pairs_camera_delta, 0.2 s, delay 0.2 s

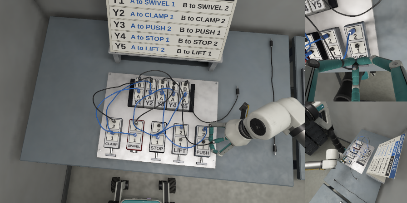R 212 142 940, -27 32 91, 66 75 -6, 6, tips 0 -8 198, 7 4 198, -10 5 199. Base. Camera 1083, -1 -24 -97

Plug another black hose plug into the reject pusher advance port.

position x=-16 y=+1 z=+40 rotation rx=+0.2 ry=+0.1 rz=+0.0 grip=-1 thumb thumb_x=+0 thumb_y=+12 thumb_z=-4 index index_x=-16 index_y=-9 index_z=-7 middle middle_x=+20 middle_y=-11 middle_z=-8 | base forward=+0 left=+0 turn_left=+0.0
